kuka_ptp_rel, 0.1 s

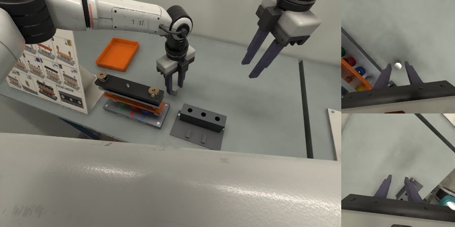R joints 126 37 -126 96 -63 75 123, 479 -210 197, 0 0 -100, -97 -24 0, 46. L joints 94 8 -111 74 -80 71 -72, 503 20 43, 0 0 -100, 70 -72 0, 48. Torso joints 407. Base. Head 5 62. Camera 134 6 507, 47 4 -88, 9 -100 0

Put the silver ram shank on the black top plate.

L: PTP_REL {A1 -0.08, A2 0.00, A3 -0.04, A4 -0.07, A5 -0.04, A6 -0.06, A7 -0.06}
